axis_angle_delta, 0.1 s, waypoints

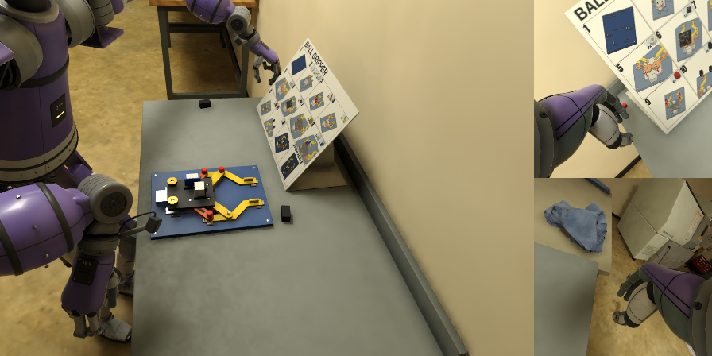R 340 -361 929, 0 0 -100, 2 -100 0, 28, tips 15 25 124, 24 68 125, 6 69 125, -10 40 66. L 421 563 924, 0 -4 -100, -97 -22 1, 27, tips 15 -26 124, 23 -68 125, 7 -68 125, -10 -40 66. Base. Camera 624 -582 1575, -9 71 -70, 97 22 10

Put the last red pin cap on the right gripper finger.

right position: 0.1 0.0 0.0; rotation: 0.08 0.12 0.99 0.6; gripper: 2.7; thumb: 0.0 0.0 0.0; index: 0.0 -0.1 0.0; middle: 0.0 0.0 0.0; ring: 0.0 0.0 0.0
left position: 8.6 3.0 -1.0; rotation: 0.20 0.00 0.98 6.7; gripper: 2.8; thumb: 0.0 0.1 0.0; index: 0.0 -0.1 0.1; middle: 0.0 0.0 0.0; ring: 0.0 0.0 0.0
base: 0.0 0.0 0.0
